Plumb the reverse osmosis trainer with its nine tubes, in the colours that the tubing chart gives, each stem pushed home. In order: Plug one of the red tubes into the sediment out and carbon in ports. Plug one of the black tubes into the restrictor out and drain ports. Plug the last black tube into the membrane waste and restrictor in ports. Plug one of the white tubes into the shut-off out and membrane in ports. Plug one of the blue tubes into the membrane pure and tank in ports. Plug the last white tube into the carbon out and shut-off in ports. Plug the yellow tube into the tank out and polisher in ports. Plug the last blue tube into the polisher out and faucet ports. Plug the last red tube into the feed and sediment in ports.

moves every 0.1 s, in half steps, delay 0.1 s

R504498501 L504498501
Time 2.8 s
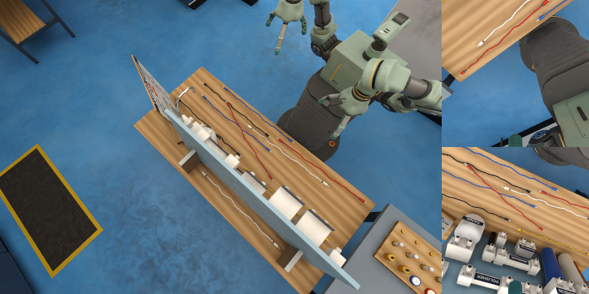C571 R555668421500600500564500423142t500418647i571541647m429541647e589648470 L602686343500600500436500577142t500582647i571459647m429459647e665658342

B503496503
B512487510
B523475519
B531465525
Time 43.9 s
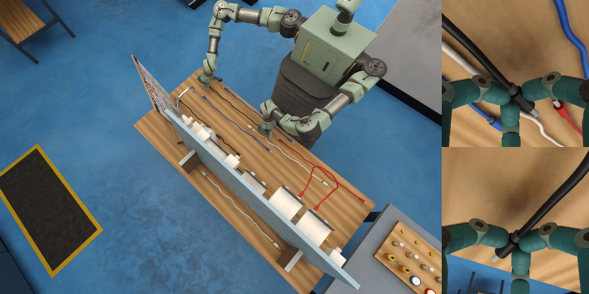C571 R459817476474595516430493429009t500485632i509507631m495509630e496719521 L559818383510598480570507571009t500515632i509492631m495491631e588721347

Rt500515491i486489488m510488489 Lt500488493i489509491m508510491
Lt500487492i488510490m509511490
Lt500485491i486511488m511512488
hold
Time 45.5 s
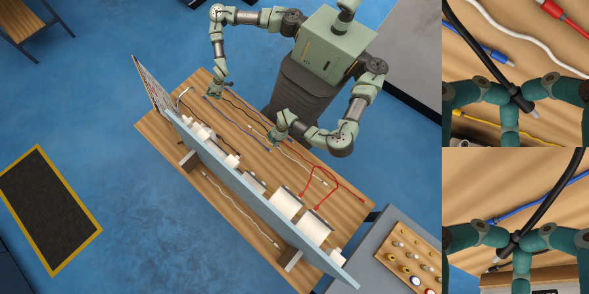C571 R479803438476597496473490404008t500485632i508508631m496510630e490716502 L568801358494598483595511529009t500514632i509492631m496491631e618710324

R583470377493454496500 L512466436502546507500t500488493i490509491m507510492
R579472376494454494500 L503468436503548506500
R576474373494454494500 L496470435503546506500
R567474370494456494500 L486472431504546507500t500487492i488510490m508511490
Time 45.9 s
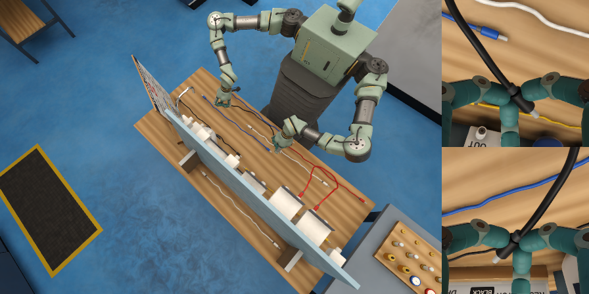C571 R492799418480597488497487401008t500485632i508508631m496510630e488716487 L568796348487598487599514505009t500514632i509492631m496491631e630709319

R560474366493456496500 L478476425504544507500t500488493i490509491m507511491
R550474362493458496500 L468478421502544507500t500489494i491509493m506510493
R542476359493458496500 L461482420502542507500
R536480357493458496500 L452486420502542507500
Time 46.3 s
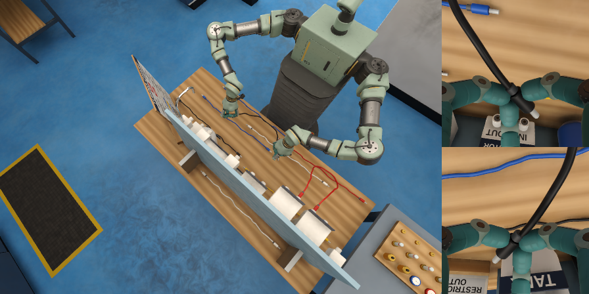C571 R500795397486597481520484403008t500485632i508508631m496510630e488716469 L564793336481598493597517481009t500514632i509492631m496491631e637709317

R533486357493458496500 L445492422502542507500
R533496357493456496500 L441502429502544507500
R533508360493456496500 L438516437502546507500
R541528366493454496500 L439538457502548507500
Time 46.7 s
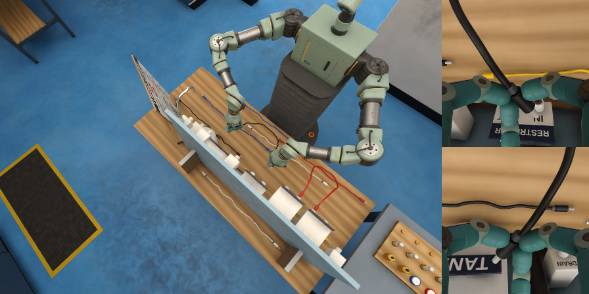C571 R505794374494597475542480411008t500485632i508508631m496510630e493718452 L555792324477597499589521460009t500514633i509492631m495491631e635713318

R548552379493452496500t500512493i489491490m507489492 L439560477503550508500
R554574396491452494500t500514492i487490489m508488490 L442584502503550508500t500488493i490509491m507511492
R553588414491454494500t500515491i485489487m510487488 L447596518503548508500i491509492m506510492
R537582436493464496500 L455588520500538506500t500487492i489510490m508511490
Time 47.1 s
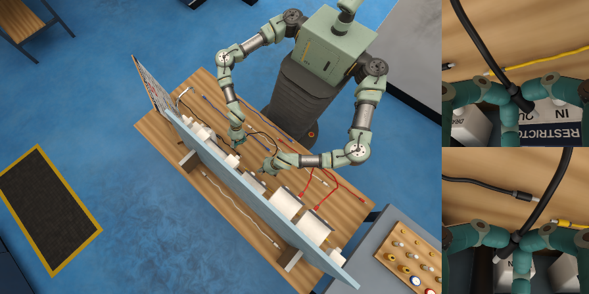C571 R512802354503596472562476425008t500486632i508508632m496510630e502729437 L545802321474596508575525439009t500514633i509492631m496491631e627725322

R519564452493474499500 L462566513500526506500t500486491i487511489m509512489
R508538472 L473538507500514503500t500485490i486511487m511513487
R503518486497492500500 Lt500486491i488510489m509512489
Rt500512493i489491491m506489492 Lt500489494i491509492m506510493
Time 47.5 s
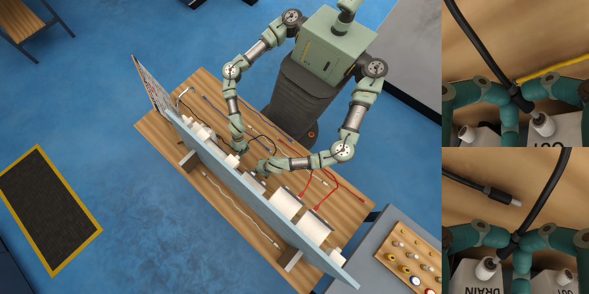C571 R516813346509595470572473436008t500486632i508508632m496510631e507736431 L539813323474596513565527429008t500514632i508492631m496491631e621733326

Rt500511494i490491492m506489493
Lm506510492
Ri490491491 Lt500488493
hold
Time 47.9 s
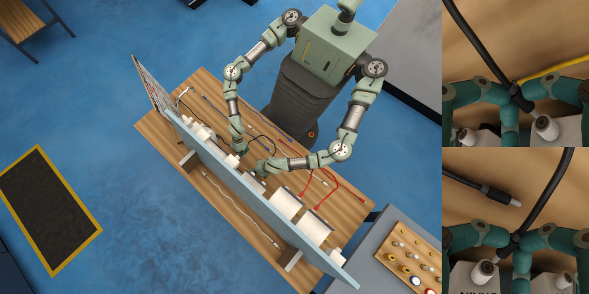C571 R516813345509595470572473437008t500486633i508507632m496510631e508737431 L539813323473596512564527428008t500514633i508492631m496491631e621733326

R501496504
hold
L500496503
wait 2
R494496500500502503500
R490496499497502503500 L500496503
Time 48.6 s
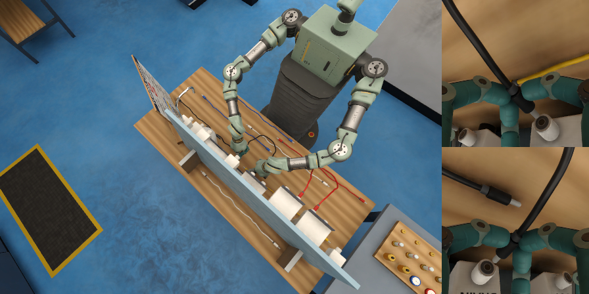C571 R516813346509595470572473437008t500486633i508507632m496510631e508736431 L539813323473596512564527428008t500514633i508492631m496491631e621733326

R489496495 L496496499500502500500
R491496494499500501500 L491494494
R493496496 L489496492
R496496496 L490496493
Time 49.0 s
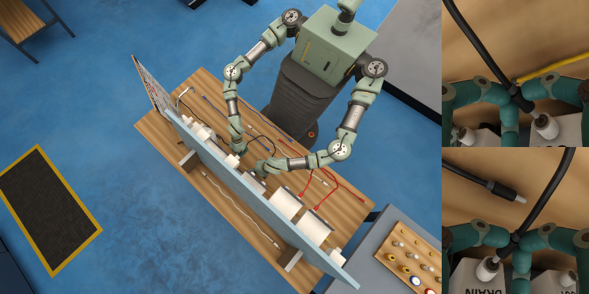C571 R514813344508595469572473436008t500486633i508507632m496510631e508736431 L538813322474596513564527428008t500514633i508492631m496491631e619733327

R494496494 L493496493
R493496493 L493496493
hold
hold
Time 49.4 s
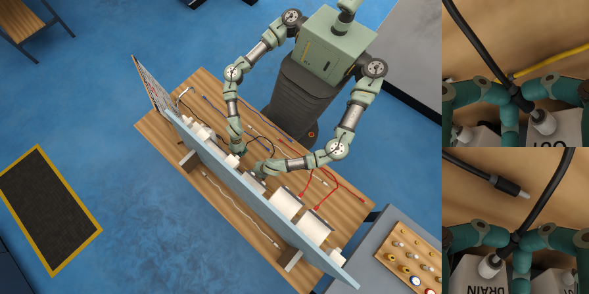C571 R513813343508595469572473436008t500486633i508507632m496510631e509737429 L536813321474596513564527428008t500514633i508492631m496491631e617734328

hold
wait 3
R500496503
R499496504
hold
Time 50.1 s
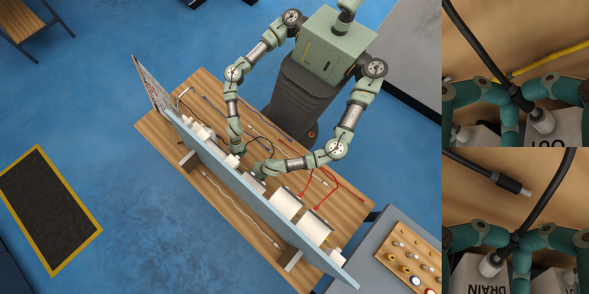C571 R512813343508595469572473436008t500486633i508507632m496510631e509737429 L536813320474596513564527428008t500515633i508492631m496491631e617734328

hold
hold
Rt500513492i488490489m507488490
Rt500514491i486490488m509487489
Rt500516490i485489486m510487487 L500496500
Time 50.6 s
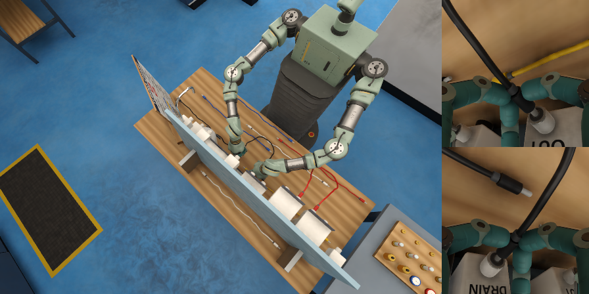C571 R512813343508595469573473436008t500486633i508507632m496510631e509737429 L536813320474596513564527428008t500515633i508492631m496491631e617734328

R496496499499504501500 L496496496
R493496493499506501500t500514491i487490488m509487489 L491496492
R493496493499506501500t500512493i488491490m507488491 L489496489i490509491m507511491
R494496494t500513492i487490489m508487490 L487496487497500503500t500486492i488510490m509512490
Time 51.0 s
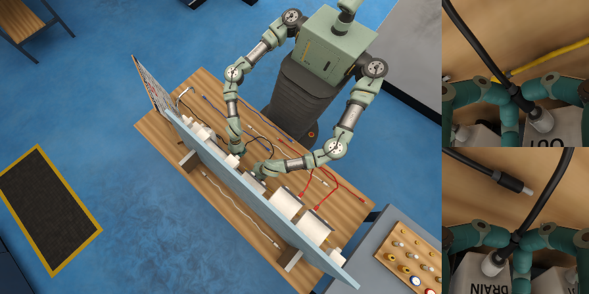C571 R512813342507595469571474435008t500486633i508507632m497510631e509737429 L535813319474596513564527428009t500515633i509492631m496491631e616734329

Rt500515491i485489487m510487488 L489498489490498507500t500485490i487511488m510512488
R499496499500502500500t500516490i484488486m510486487 L490496490482494516500t500484490i486512487m511513488
R493496493i484488485 L490496490475490523500
R487496487 L489496489473490524500
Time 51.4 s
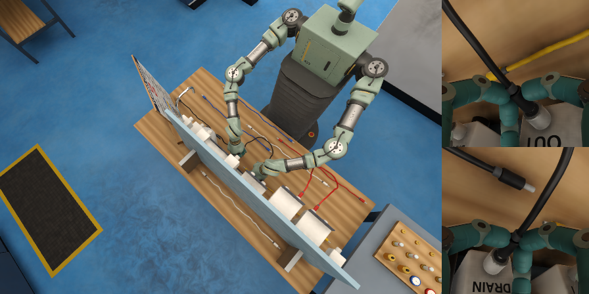C571 R511813342506595469571474434008t500486633i508507632m497510631e510737428 L534814318468595506564526427008t500514633i509492632m497491631e618734327

R486496486 L489494489483494517500
R486496486 L489494489494498506500
hold
hold
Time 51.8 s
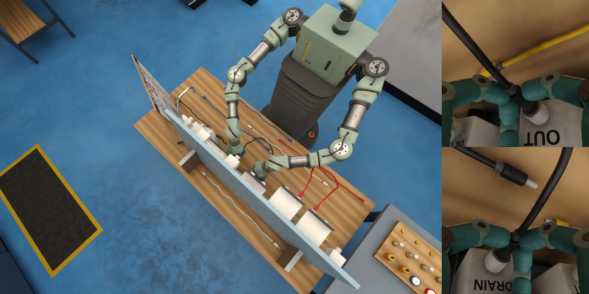C571 R510813341507595469571474434008t500486633i509507632m497510631e512737426 L534814318463593500564525428008t500514633i510492631m498491631e621734326

R497496500 L493494493
R501496504 L497494497
L499494499
hold
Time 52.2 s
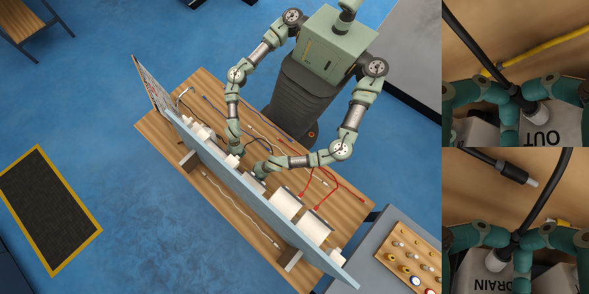C571 R510813341506595469570474434008t500486633i509507632m497510631e511737427 L534814318463593500564526428008t500514633i509492631m497491631e621734326

hold
hold
hold
R500496503 L499492499504502496500
L499492501507502493500
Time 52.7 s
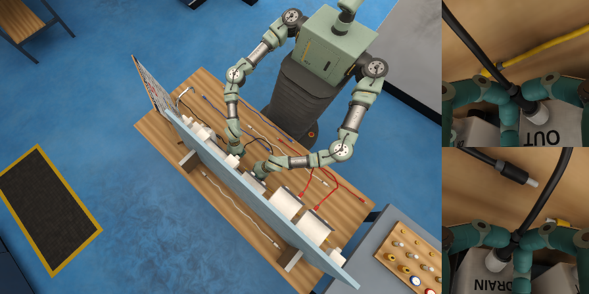C571 R510813341506595469570474434008t500486633i509507632m497510631e511737427 L534814318463593500564525428008t500514633i509492631m497491631e622734326

Rt500514491i486489487m509487489 L496492499507502493500
Rt500513492i488490489m507488491 L493492496
Rt500514491i486490488m508487489 L491492494
Rt500513492i487490489m507488490 L490494490
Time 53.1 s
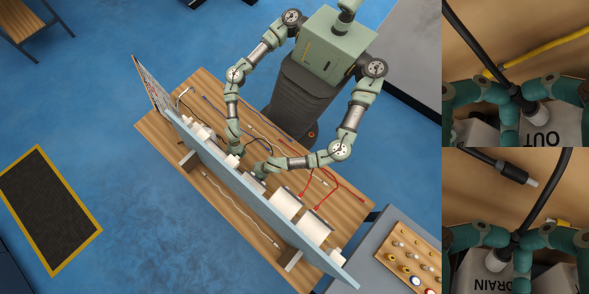C571 R510813341506595469570474434008t500486633i508507632m497510631e511737427 L534813318466594503564526428008t500514633i509492631m497491631e620734327

Rt500512493i489491490m506489491 L489494489494498506500
Rt500513492i487490489m508488490 L489496489489496511500e501496499
Rt500512493i489491490m506489492 L490494490483494514500
Rt500513492i488490489m507488490 L490494490483494514500
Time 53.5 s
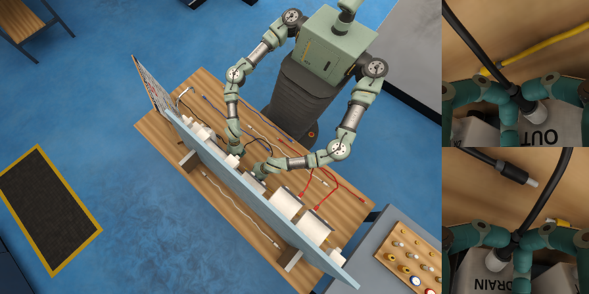C571 R510813341506595469571474434008t500486633i508508632m497510631e511737427 L533813317464593501564526428008t500514633i509492631m498491631e621733326

Rt500514491i486489488m508487489 L490494490490496510500
Rt500515490i485488486m510486487 L489494489497500503500
Rt500516489i484488485m511486486
L490494490501502499500
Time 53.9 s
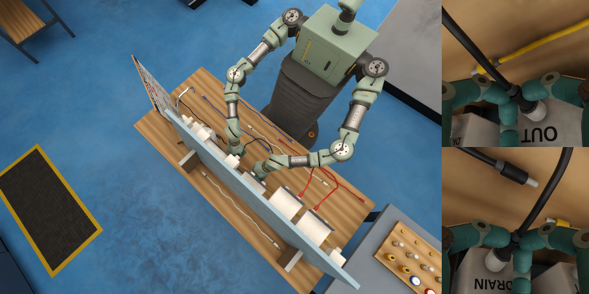C571 R510813341506595469571474434008t500486633i508507632m497510632e511737427 L533813317460592496565525428008t500514633i510492631m498491631e622733326

L494494494
L497494500
hold
Rt500513493i488491490m507488491 L497494500
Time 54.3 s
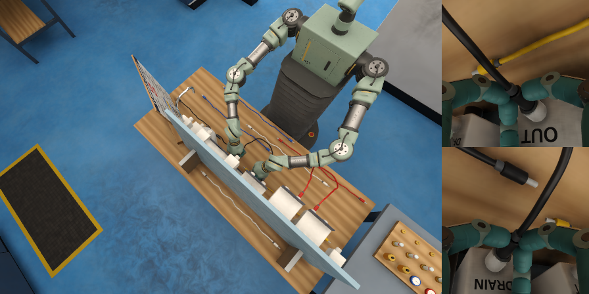C571 R510813341506595469570474434008t500486633i508507632m497510631e511737427 L533813317461592497565525428008t500514633i509492631m498491631e622733325

Rt500512493i489491490m506489491
hold
hold
Rt500511493i490492491m506493492 L499494501t500486491i487510489m509509489
R500496503t500504496i497496495m499497496 L500492503t500493495i495506495m501504495
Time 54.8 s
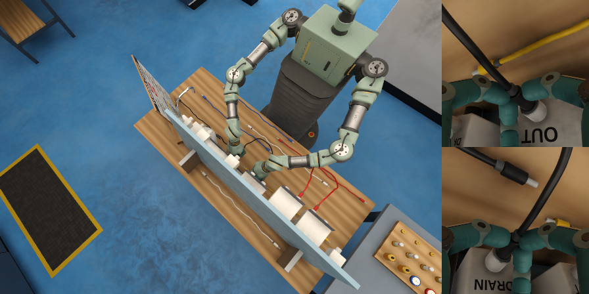C571 R510813341506595469571474434008t500486633i508508633m497510631e511737427 L533813317461592497564525428008t500514633i509492631m497491631e622733325

R500490506t500497499i506501499m491502500 L503488503t500502499i504500500m491498500
R502482510t500494500i509502501m489503502 L507480504t500505500i508498502m488496502
R503470517t500494500i510502501m488503502 L516470507t500505500i509498502m487496503
R506460528500502500500t500496500i508502501m491499502 L524462512500498500500t500504500i508498502m490498503
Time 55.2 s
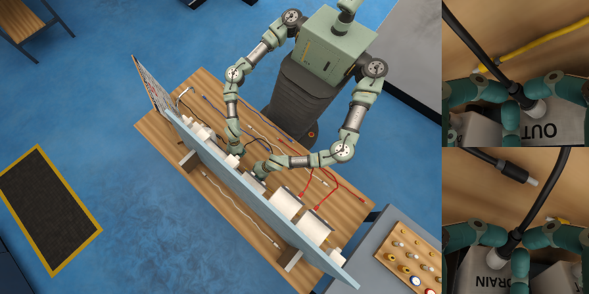C571 R510811341506595469570474434021t500481633i515509633m487512632e509736428 L534811318460592497564525428020t500519633i515491632m488488632e623731324

R505450549500510500500t500499500i504501500m496498501 L529458519500494500500t500501500i503499501m493502501
R500446572501522501500i500501500 L529460522500486497500m498503500
R490454588501536501500i498500500m500499500 L523466522500478497500i499500500
R477466592503544503500 L516474521501472496500
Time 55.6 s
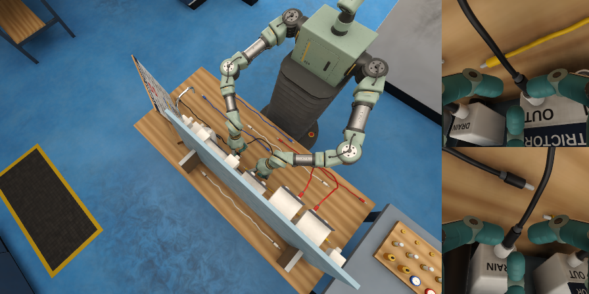C571 R510804350503595468564474428025t500480633i518511633m483510633e502730437 L538806320461592495569525432025t500520633i518490633m482490633e628727322

R467480591503550503500e458466563 L510482518500466494500m501500500
R462488588503552503500 L505486518500462494500
R457492587504552501500 L502490518500458494500
R453494586504552501500 L497490517500454494500e461480512
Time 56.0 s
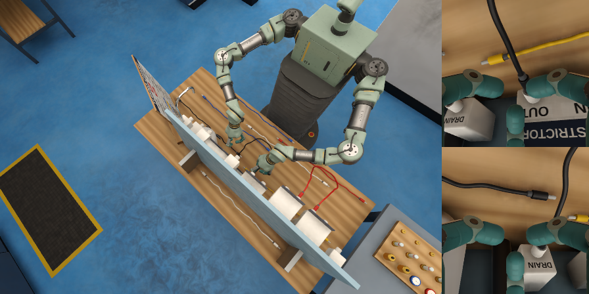C571 R504801364493595470542476413024t500480633i517510633m482510633e495725448 L539803323465593488581523446025t500520633i518490633m483490633e626724322

R450496583504550501500 L497492517500450492500
R447498580503548503500 L493492518500448492500
R447500577503546503500 L492492517500448492500
R444502574503546503500 L490494519501448493500
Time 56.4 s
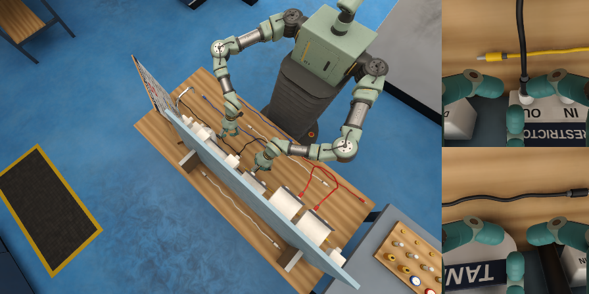C571 R496801377484596475518478404024t500480633i517510633m482510633e492723457 L538803325474594480594519471024t500520633i518490633m483490633e618720324

R440504573504548504500 L490492519500448494500
R435508573504550504500 L492492520500448494500
R430510572504552504500 L492492520498450493500
R427514569503552503500 L490492521500452492500
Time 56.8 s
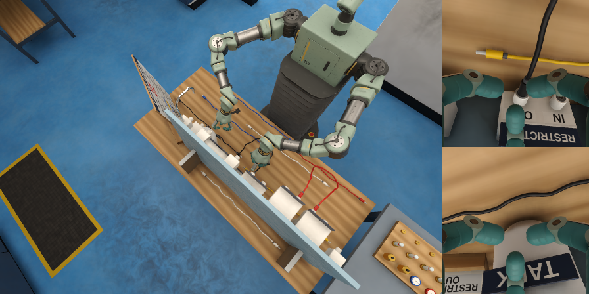C571 R486803388477596482492480402024t500480633i517510633m482510633e490722465 L537802327484595474599516498024t500520633i518490633m483490633e610718328

R427516566503552503500 L490492521500454494500
R426518565503552503500 L490492521500454494500
R427518563504552504500 L490492521500454494500
R426518562504552504500 L490492521501454493500
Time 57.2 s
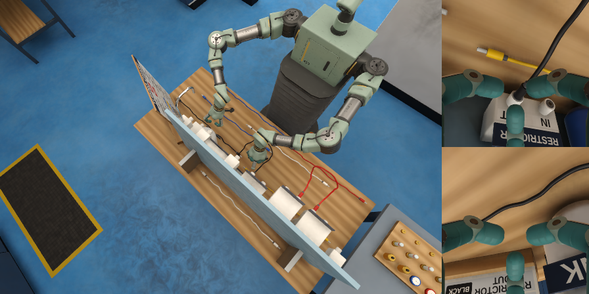C571 R473806399472596491465481408024t500480633i517510633m482510633e489722470 L535801331494596471597513523024t500520633i518490633m483490633e602717333

R426520562504552504500 L489492523501452493500
R424520560503552503500 L490492524501452493500
R429520559503552503500 L489492523498452493500
R433518555503548503500e503510494 L492492520498456493500
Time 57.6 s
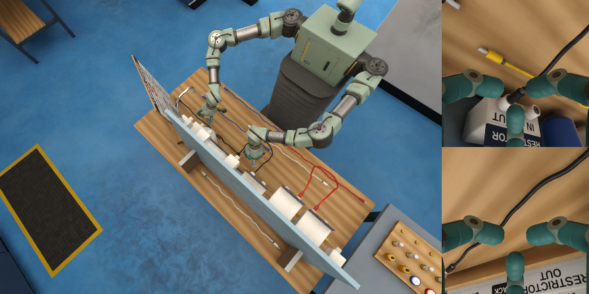C571 R461810409470595501441482421024t500480633i517510633m482510633e489724472 L534801334506596472588509547024t500520633i518490633m483490633e595716340

R454512539503534503500e503504491 L495492514499468496500
hold
L503496503500492500500
hold
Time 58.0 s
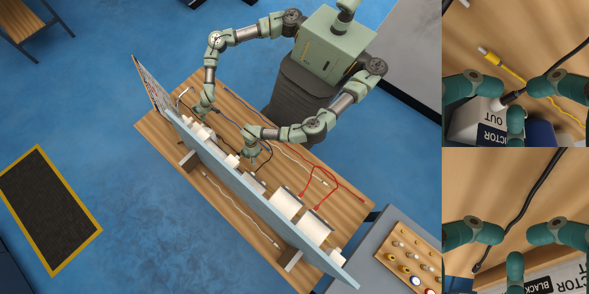C571 R455812414469595507430483430024t500480633i517510633m482510633e489724472 L533800336512595472581507559024t500520633i518490633m483490633e591716343

hold
hold
R501496501
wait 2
L504498499
hold
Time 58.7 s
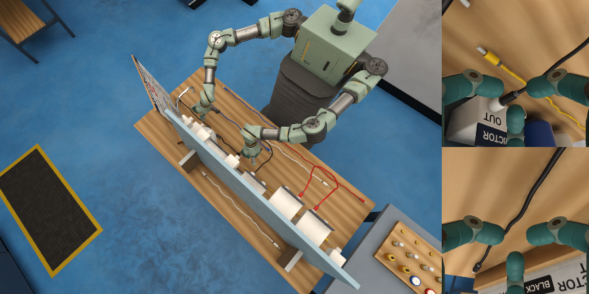C571 R455811414469595507430483430024t500480633i517510633m482510633e489724472 L533800336512595472580507559024t500520633i518490633m483490633e591716343

hold
hold
B500499500
L504498501 B500493500
B500483500
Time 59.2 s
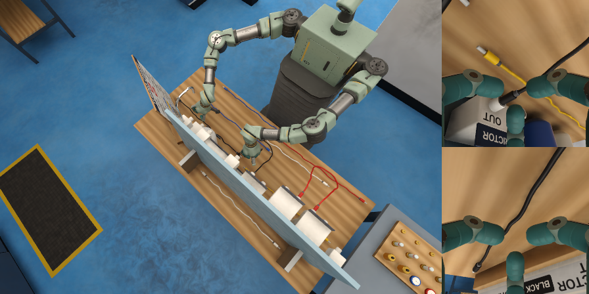C571 R455811414469595507430483430024t500480633i517510633m482510633e488724473 L533800336512595472580507559024t500520633i518490633m483490633e590716344

B500470500
B500459500
B500451500
B500445500
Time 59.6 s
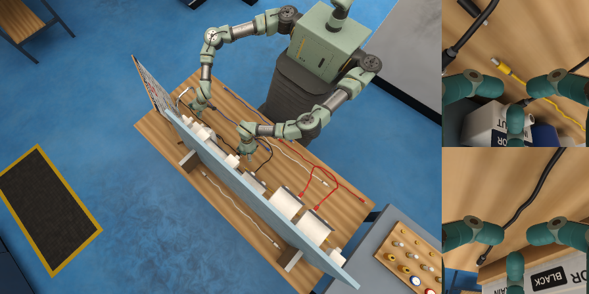C571 R445811423469595507430483430024t500480633i517510633m482510633e477724484 L523800345511595473580507559024t500520633i518490633m483490633e579716355

B500443500
B500444500
B500448500
B500455500
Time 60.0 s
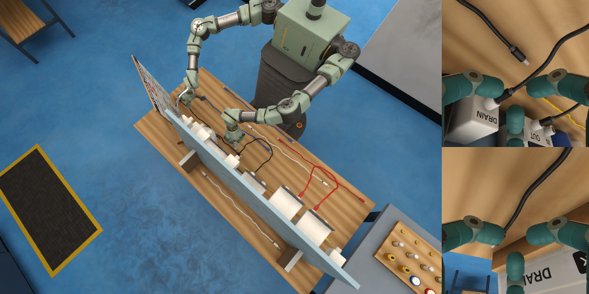C571 R427812441469595507430483431024t500480633i517510633m482510633e460724500 L505800362512595472580507559024t500520633i518490633m483490633e562716371

B500464500
B500476499
B501488500
hold
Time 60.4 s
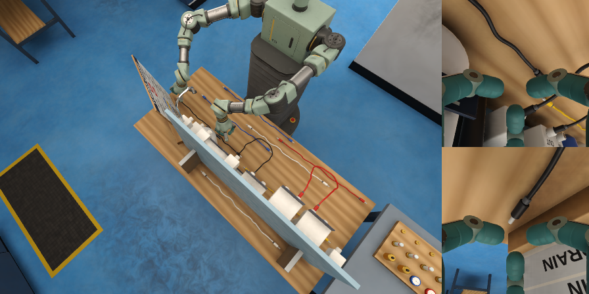C571 R418812450470595507430483431024t500480633i517510633m482510633e452724507 L495800372512595472581507559024t500520633i518490633m483490633e554716378

hold
hold
L500496506
hold
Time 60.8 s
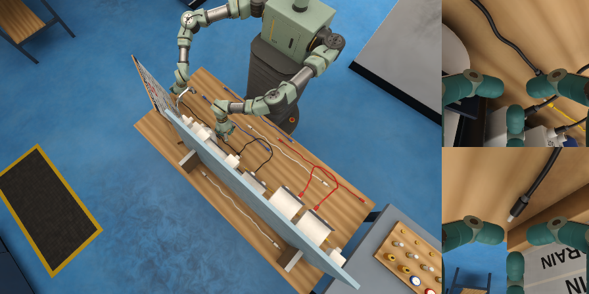C571 R418811449469595507430483430024t500480633i517510633m482510633e452724507 L496800370512595473580507559024t500520633i518490633m483490633e554716378

hold
hold
hold
R500518492501510501500
